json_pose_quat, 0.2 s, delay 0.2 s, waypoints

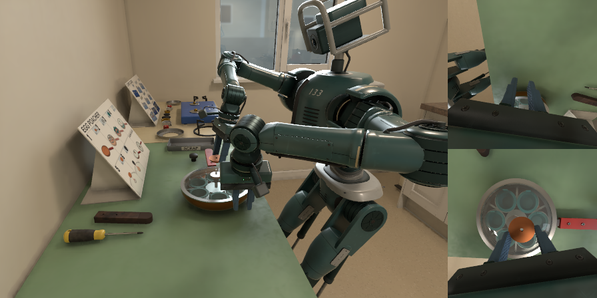R 421 23 139, 23 5 -97, 25 -97 1, 49. L 399 309 134, -2 -26 -97, 100 -9 0, 22. Base. Camera 522 859 514, -13 -91 -38, -99 14 0
{"right": {"position": [0.421, 0.023, 0.139], "rotation": [0.009, -0.985, -0.128, -0.118], "gripper": 0.049}, "left": {"position": [0.399, 0.309, 0.134], "rotation": [0.089, 0.731, 0.670, -0.095], "gripper": 0.022}, "base": [0.000, 0.000, 0.000]}

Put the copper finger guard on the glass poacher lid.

{"right": {"position": [0.429, 0.047, 0.128], "rotation": [0.012, -0.984, -0.130, -0.121], "gripper": 0.040}, "left": {"position": [0.399, 0.308, 0.134], "rotation": [0.089, 0.731, 0.670, -0.096]}, "base": [0.001, 0.000, 0.000]}
